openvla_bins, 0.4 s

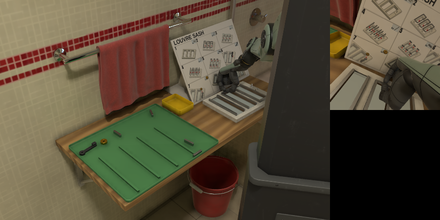R 284 -83 1597, -5 93 37, -56 -33 76, 0, tips 23 45 129, 25 67 130, 8 54 75, -14 51 68. Base. Camera 832, 0 -84 -55

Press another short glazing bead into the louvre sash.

128 118 122 128 128 128 0 128 128 128 127 127 128 128 128 128 128 128 128 128 128 128
